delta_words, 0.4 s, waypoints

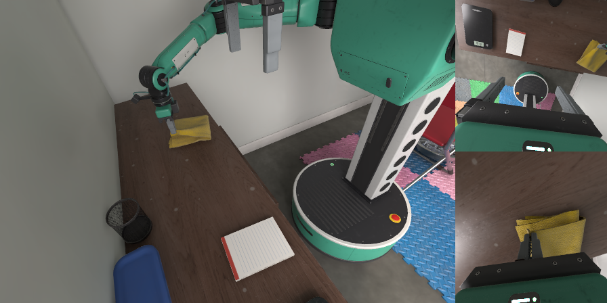R -270 479 659, 0 100 -1, -15 1 99, 3. L 22 128 367, 0 100 -2, -41 1 91, 110. Camera 1342, -8 68 73, 99 12 0

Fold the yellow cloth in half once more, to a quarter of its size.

R left 7 down 22 near 12 tipaway 0 close 3 L right 0 tipaway 0
